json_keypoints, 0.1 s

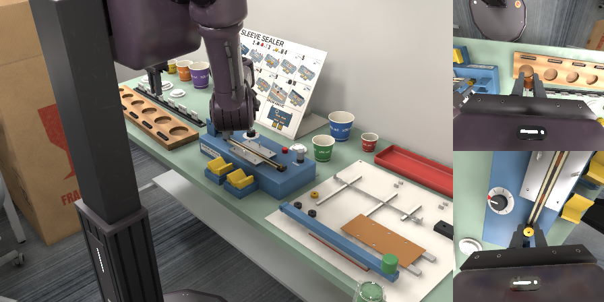R 341 69 81, 0 -1 -100, -92 -39 0, 21. L 249 295 190, 0 0 -100, 5 100 0, 17. Base. Camera -479 -870 779, 56 65 -52, 73 -68 -6
{"right": {"points": [340.6, 70.1, 200.9, 359.5, 77.2, 80.9, 322.1, 61.4, 80.9]}, "left": {"points": [249.3, 295.4, 310.3, 249.8, 313.2, 190.2, 247.8, 276.6, 190.4]}, "base": [0.0, 0.0, 0.000]}

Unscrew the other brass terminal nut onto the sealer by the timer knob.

{"right": {"points": [341.0, 71.9, 201.2, 349.3, 77.1, 81.2, 333.3, 65.2, 81.3]}, "left": {"points": [248.6, 295.5, 310.4, 248.7, 305.0, 190.4, 247.6, 285.0, 190.5]}, "base": [-0.1, 0.0, 0.000]}
